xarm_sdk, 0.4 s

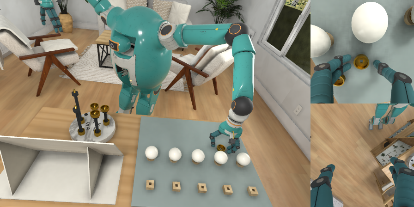R 353 -304 325, 0 0 -100, 0 100 0, 126, tips 0 -75 146, 12 74 147, -12 74 147. L 210 697 27, 0 0 -100, 33 -95 0, 52, tips 0 35 145, 12 -34 147, -12 -34 146. Base. Camera 833 721 646, -66 -43 -62, -60 79 10
right.set_servo_cartesian([353.0, -304.5, 325.3, 179.9, 0.1, 179.9])
right.set_gripper_position(850)
right.move_thumb(0.0, -74.9, 145.6)
right.move_index(11.5, 73.7, 146.7)
right.move_middle(-11.5, 73.7, 146.7)
left.set_servo_cartesian([209.6, 696.7, 27.2, -180.0, -0.1, 19.0])
left.set_gripper_position(348)
left.move_thumb(0.0, 34.8, 145.4)
left.move_index(11.5, -33.8, 146.7)
left.move_middle(-11.5, -33.9, 146.2)
base.move(0.0, 0.0, 0.0)

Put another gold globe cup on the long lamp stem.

right.set_servo_cartesian([352.9, -304.6, 325.4, 179.9, 0.2, 179.9])
left.set_servo_cartesian([209.5, 697.5, 23.2, -179.9, -0.1, 19.0])
left.set_gripper_position(284)
left.move_thumb(0.0, 26.8, 145.4)
left.move_index(11.5, -25.6, 146.3)
left.move_middle(-11.5, -25.9, 146.2)
